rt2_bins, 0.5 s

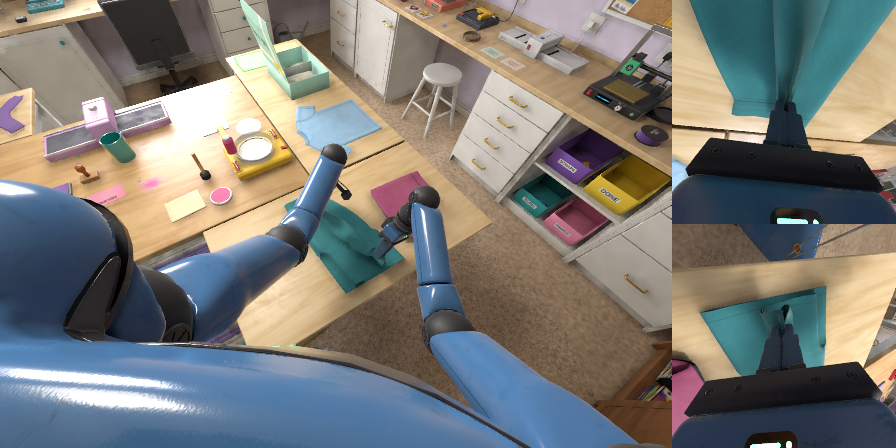R 482 5 79, -34 31 -89, -73 51 45, 6. L 614 268 61, -9 29 -95, -87 45 22, 4. Base. Head 18 58. Camera 96 21 824, 50 16 -85, 31 -95 0

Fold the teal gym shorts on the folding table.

0 102 146 160 122 98 118 235 122 131 140 116 122 123 252 128 128 128 128 128
